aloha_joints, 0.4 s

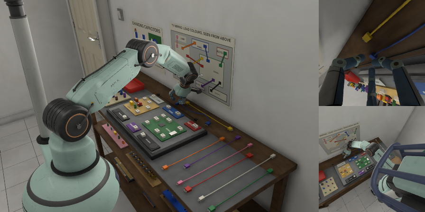R joints -15 61 63 -139 -45 -31, 643 301 40, 9 52 -85, -94 -25 -25, 24, tips 0 -27 147, 7 4 140, -22 13 147. Torso joints 320. Base. Camera -118 -802 758, 43 76 -49, 84 -53 -8
[-0.265, 1.073, 1.099, -2.432, -0.788, -0.543, 0.17, 0.000, -0.027, 0.147, 0.007, 0.004, 0.140, -0.022, 0.013, 0.147, 0.320, 0.000, 0.000, 0.000]

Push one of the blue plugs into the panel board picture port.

[-0.265, 1.073, 1.099, -2.432, -0.788, -0.543, 0.19, 0.000, -0.027, 0.147, -0.011, -0.007, 0.124, -0.023, 0.013, 0.147, 0.320, 0.000, 0.000, 0.000]
